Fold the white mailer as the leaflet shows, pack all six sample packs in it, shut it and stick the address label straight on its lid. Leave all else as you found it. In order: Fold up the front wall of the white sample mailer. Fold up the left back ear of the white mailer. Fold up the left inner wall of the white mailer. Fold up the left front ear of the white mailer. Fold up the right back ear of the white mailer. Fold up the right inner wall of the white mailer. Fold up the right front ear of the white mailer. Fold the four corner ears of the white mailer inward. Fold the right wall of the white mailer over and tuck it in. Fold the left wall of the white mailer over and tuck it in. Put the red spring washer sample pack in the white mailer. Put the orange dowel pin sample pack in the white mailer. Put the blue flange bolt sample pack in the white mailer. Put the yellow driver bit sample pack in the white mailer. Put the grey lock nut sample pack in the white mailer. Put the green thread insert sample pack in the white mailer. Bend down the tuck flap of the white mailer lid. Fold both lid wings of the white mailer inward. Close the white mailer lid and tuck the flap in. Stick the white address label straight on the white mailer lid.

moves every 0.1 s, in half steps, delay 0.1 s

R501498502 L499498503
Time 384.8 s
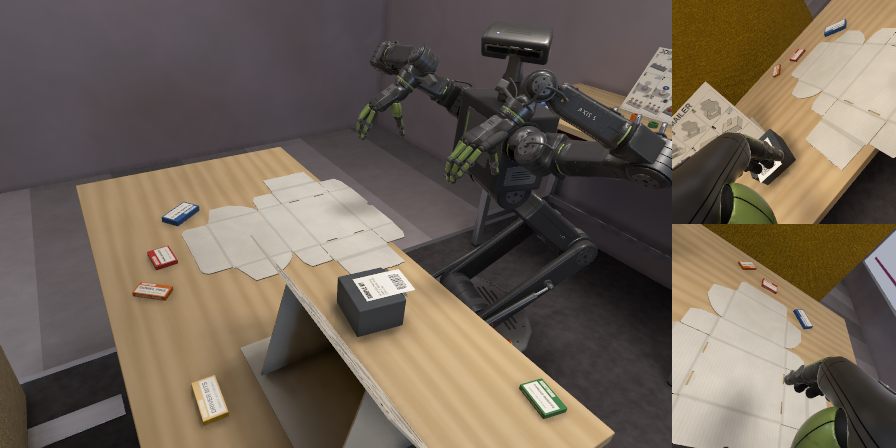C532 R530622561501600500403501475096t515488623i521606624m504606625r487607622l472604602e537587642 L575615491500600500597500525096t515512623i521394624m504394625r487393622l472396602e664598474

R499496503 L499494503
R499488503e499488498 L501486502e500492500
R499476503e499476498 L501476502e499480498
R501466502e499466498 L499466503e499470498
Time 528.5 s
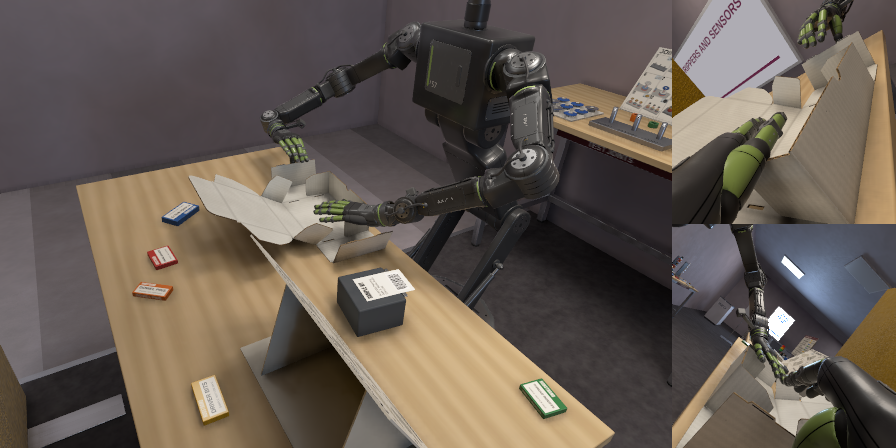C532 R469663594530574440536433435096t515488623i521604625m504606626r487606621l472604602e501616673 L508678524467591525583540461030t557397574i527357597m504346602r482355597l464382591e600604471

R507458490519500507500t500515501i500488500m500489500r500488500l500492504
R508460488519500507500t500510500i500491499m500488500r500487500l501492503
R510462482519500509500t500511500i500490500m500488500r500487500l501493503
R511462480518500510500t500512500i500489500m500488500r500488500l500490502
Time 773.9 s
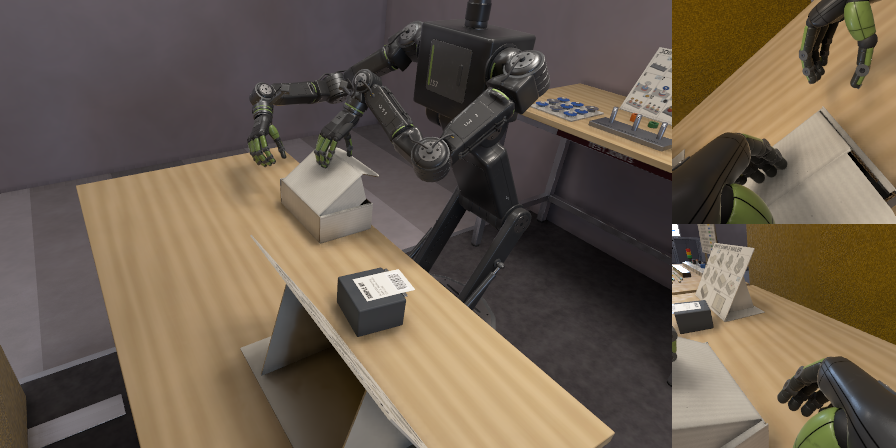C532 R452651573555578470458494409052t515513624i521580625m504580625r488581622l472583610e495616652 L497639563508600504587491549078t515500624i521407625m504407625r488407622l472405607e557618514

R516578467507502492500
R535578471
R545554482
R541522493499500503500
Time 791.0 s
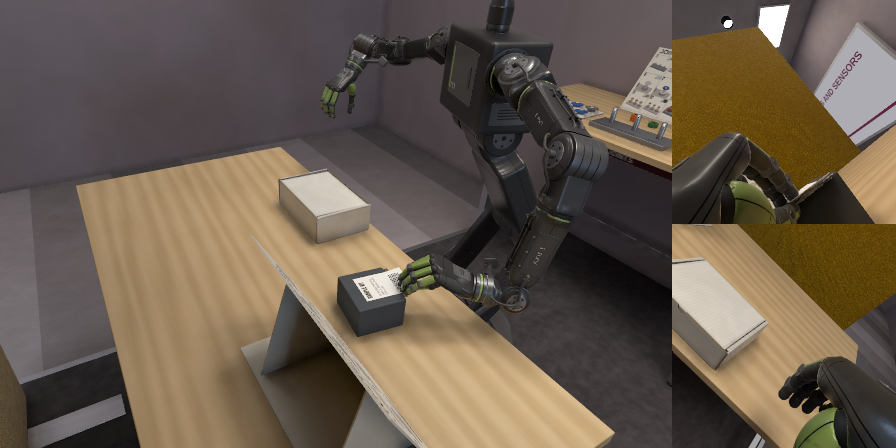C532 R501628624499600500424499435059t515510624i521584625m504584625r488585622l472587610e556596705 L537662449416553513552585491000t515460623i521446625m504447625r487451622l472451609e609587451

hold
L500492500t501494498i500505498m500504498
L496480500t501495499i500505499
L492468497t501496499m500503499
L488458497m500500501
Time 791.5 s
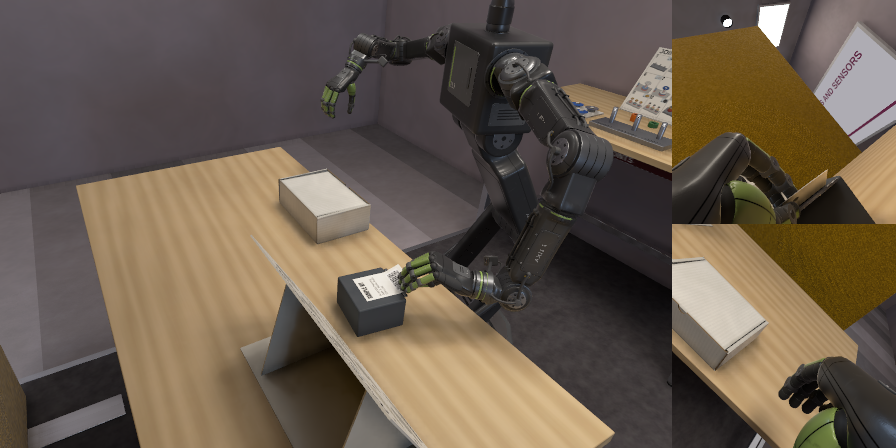C532 R501628624499600500424499435059t515510624i521584625m504584625r488585622l472587610e556596705 L536658449416553514553585492000t516461624i521447626m504450624r487453621l472451609e612585450

L482442495500500504500t500497499i500504498m500500501
L477426493501500508500
L482412495501500508500m500500499
L493406499501502506500i500501500
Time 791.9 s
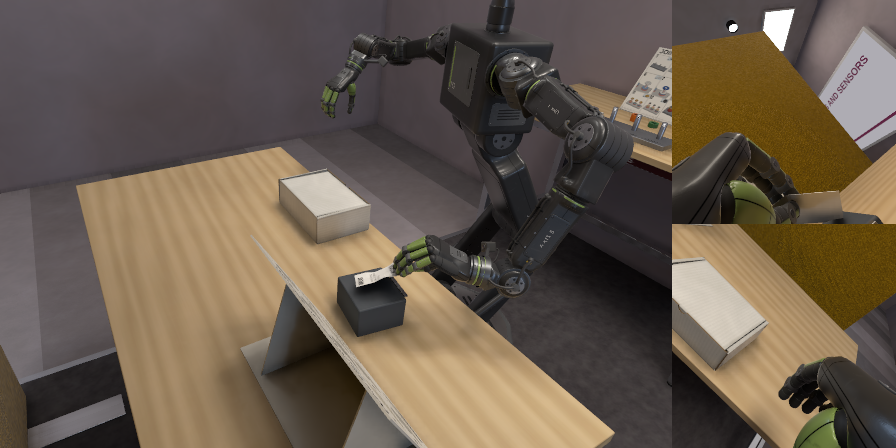C532 R501628624499600500424499435059t515510624i521584625m504584625r488585622l472587610e556596705 L532643447414550514549587492000t515460623i521449624m504450625r487453621l472451609e620578450

L500420500501502506500t500499500
L503442501
L502470504m500501500
L501490502501500502500t500498499
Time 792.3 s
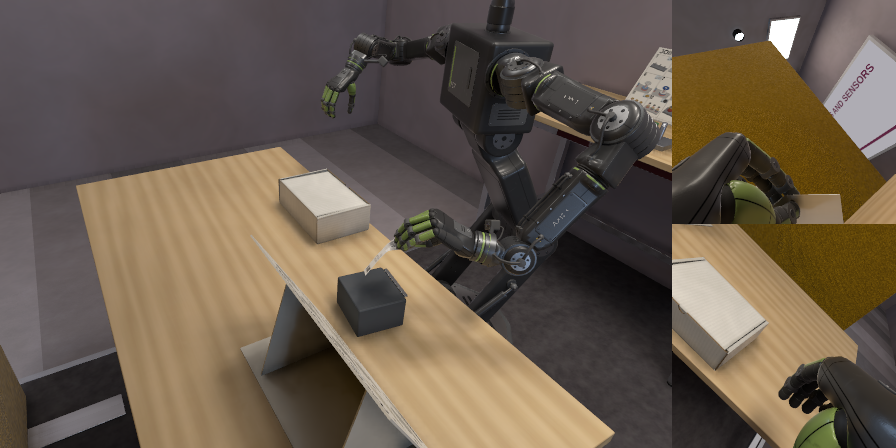C532 R501628624499600500424499435059t515510624i521584625m504584625r488585622l472587610e556596705 L532631447413548514547588492000t515460624i521448625m504449625r487453621l472451609e628573452

Li499502499
hold
R497500497500498500500t500507500i500493500m500494500r500494500l500495500 L498498510500498500500m500501500
R475504470500484500500t500513500i500487500m500488500r500488500l500489500 L481498544508492499500
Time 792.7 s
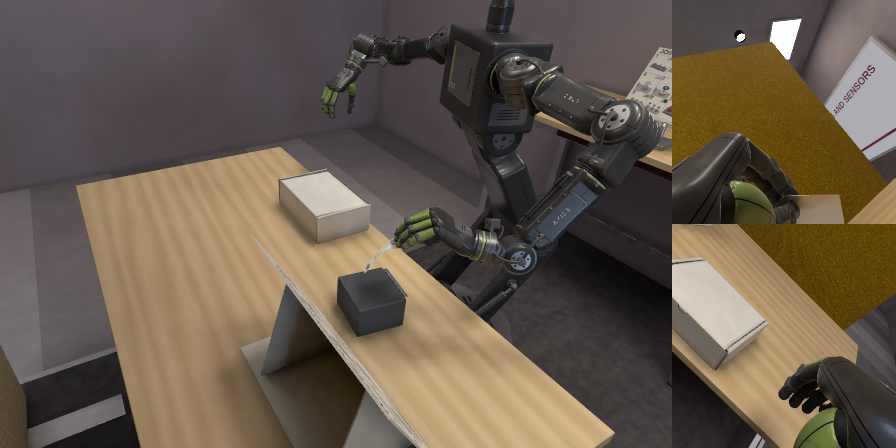C532 R501628623499600500424499435057t515511624i521583625m504583625r488584622l472586610e555597705 L531631448413547514547588493000t515460623i521449625m504450625r487453621l472451609e628573452

R451508441500468500500t500513500i500487500m500488500r500488500 L460498582514486496500
R438512427500460500500t500511500i500489500m500488500r500488500l500491499 L449498600517484494500
R437512423500458500500t500509500i500489500m500488500r500488500l500490499 L447498601517482494500m500501499
R438512423501460502500t500509500i500496500m500495500r500495500l500489500 L452498601517482494500
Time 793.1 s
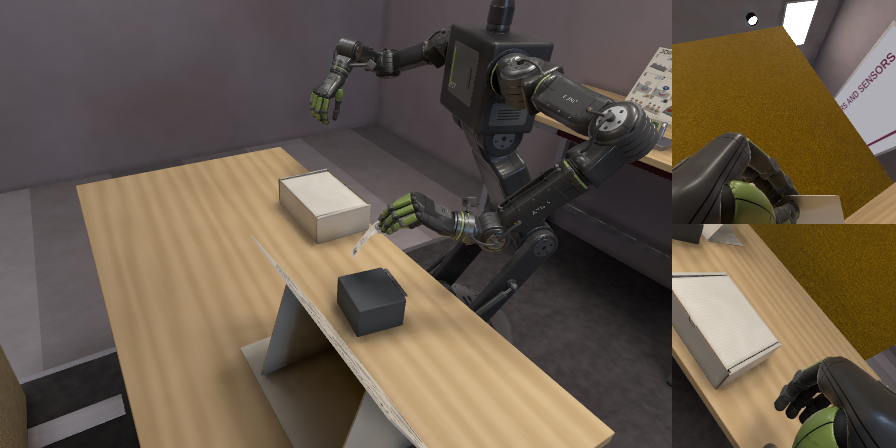C532 R489631609500600500445500417026t515526624i521567625m504566625r488567622l472572609e540607689 L521631467413549509549587509000t515460623i520449625m504450625r487453621l472451609e625574451

R441510424501460502500t500503500i500496500m500495500r500495500l500495500 L454498602517484494500
R442510425499460503500t500503500i500497500r500497500l500496500 L454498602517484494500
R441510424499460503500t500503499i500498500m500498500 L452498603516482493500
R439512424501460502500t501513496i500493498m500496498 L452498603516482493500
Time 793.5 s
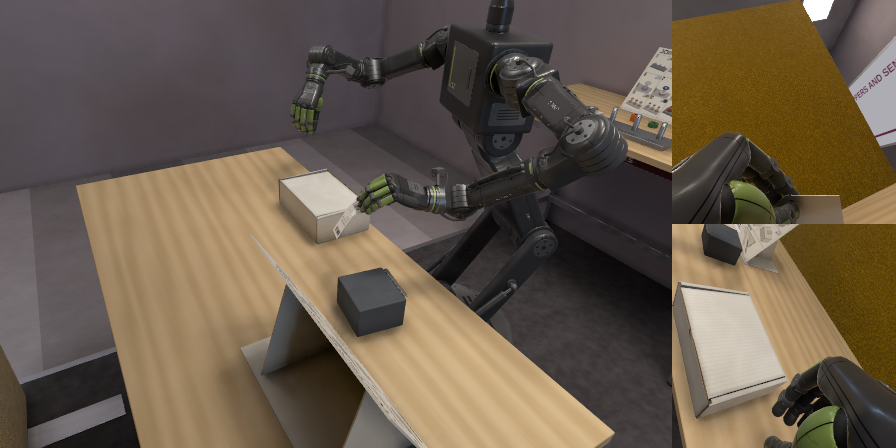C532 R477634594500600500469500405017t515530624i521562625m504562625r488563622l472565609e529609675 L513630486414551506551583524000t515460623i520449625m504450624r487453621l472451609e615579450

R441512428501460502500t500503499i500498499m500499499 L452498601515482493500t500498500e380552515
R450508439498466501500t501508498i500495499m500497499 L452498601515482495500e370554528
R463506453498476501500t501512496i499494498m500497499 L452498603517482494500e369558546
R481502478499488503500t501512496 L455498604517482494500e374558562
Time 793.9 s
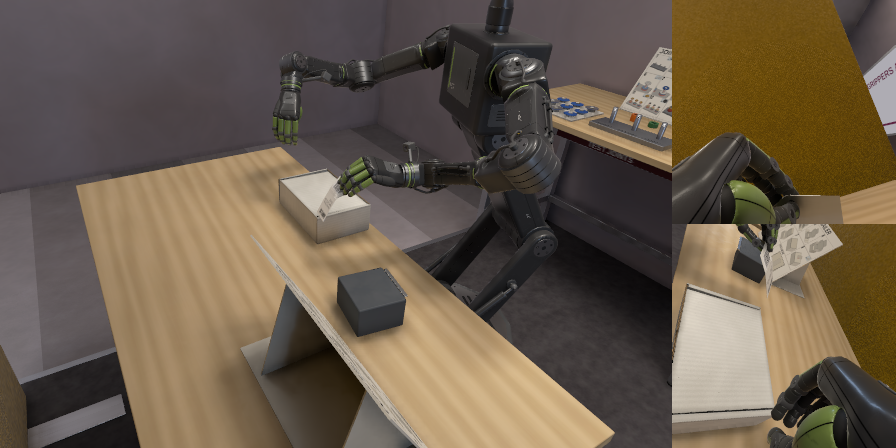C532 R465636577501600500498500400000t516542621i521556624m504558624r488562622l472564609e517604650 L501631510416555501550575543000t515460624i520448625m504450624r487453621l472451609e583594456

R496500495t499490503i500505502m500503501 L455496604515484495500m500502499e383558575
L453496605515484495500e404572588
R503496503500500500500 L453496600515484495500e430586598
L459498589515484495500e452584597
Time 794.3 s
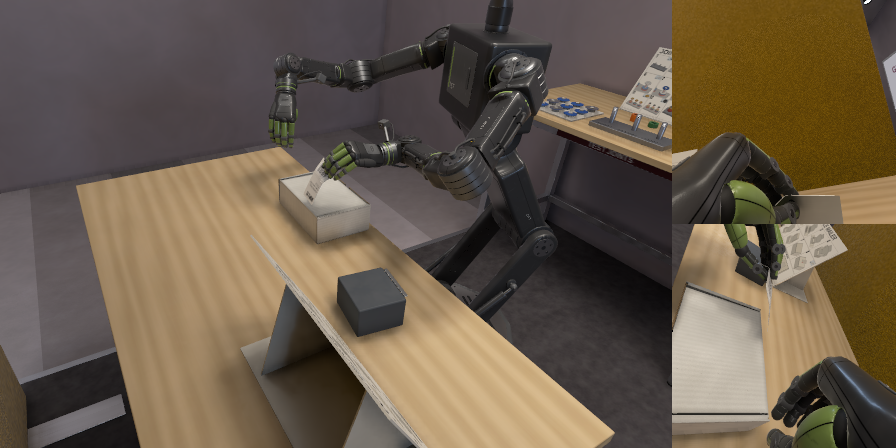C532 R464637577500600500500500400012t515534624i521561625m504561625r488562622l472564609e516604649 L490630532419559497546567558000t515460624i520448625m504451624r487453621l472451609e562610475

R503498501 L466498570514488496500e468568585
L483498541507494497500e486538551
L497496512502498499500
hold
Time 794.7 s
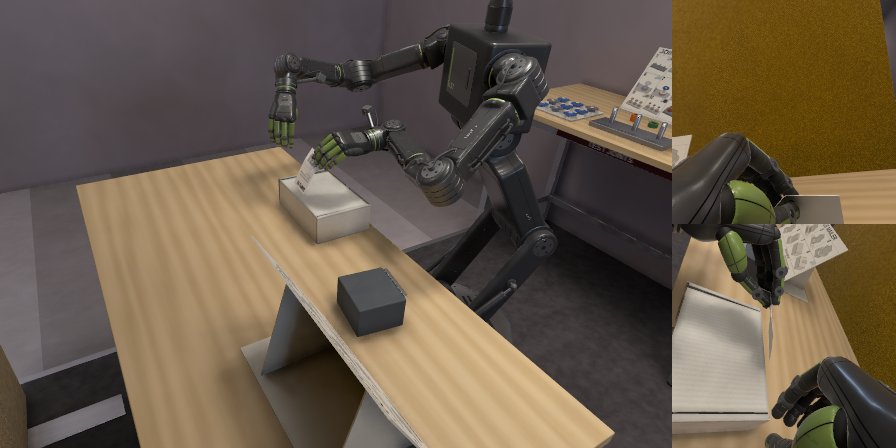C532 R464637577500600500500500400014t515532624i521561625m504561625r488562622l472564609e516604649 L486630542421561496544562565000t515460624i520448625m504451624r487453621l472451609e558619486

hold
hold
hold
R501498502
R501498502
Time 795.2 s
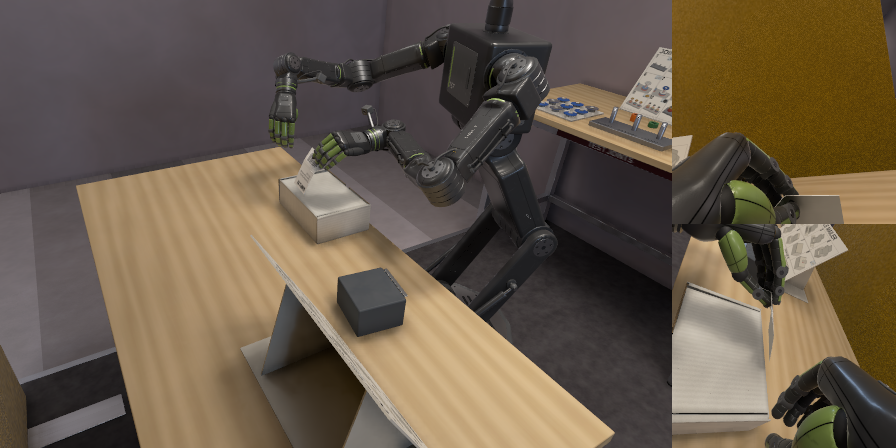C532 R464637577500600500500500400014t515532624i521561625m504561625r488562622l472564609e516604649 L486630541421561496544562565000t515460624i520448625m504451624r487453621l472451609e558619486

hold
hold
R507506477501490502500 L509520511497492503500e510534526
R511516456501480502500 L516542521498486505500e523564551
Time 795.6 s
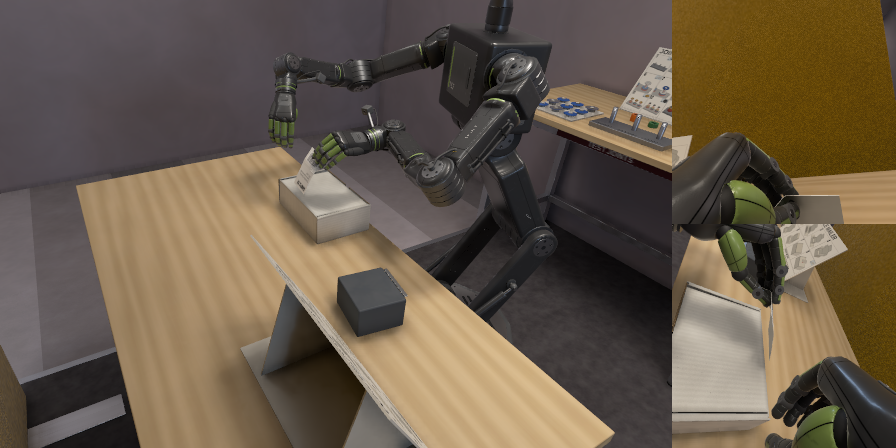C532 R464637575500600500502500400014t515532624i521561625m504561625r488562622l472564609e516604647 L486632542420560494542563565000t515460624i520448625m504451624r487453621l472451609e559621488

R514520445500476500500 L524550524500490500500e538568549
R515518447500476500500 L529544520502496495500t500499500i500501500m501500500e544558535
R515518447501476502500 L532538516504500494500e544548524
R516518449501476502500 L528530514504500494500e537536518
